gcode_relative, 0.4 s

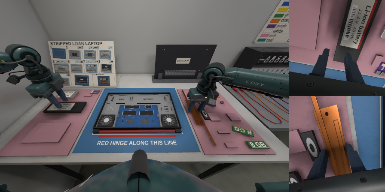R 430 -276 25, 0 -1 -100, 4 100 -1, 39. L 444 365 91, 0 0 -100, 100 -4 0, 33. Base. Head -2 41. Camera 113 -3 404, 75 -3 -66, -4 -100 0

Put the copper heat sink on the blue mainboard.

T1 G91 G1 X0.0 Y1.0 Z6.8 A0.1 B0.0 C-0.3 S29.7
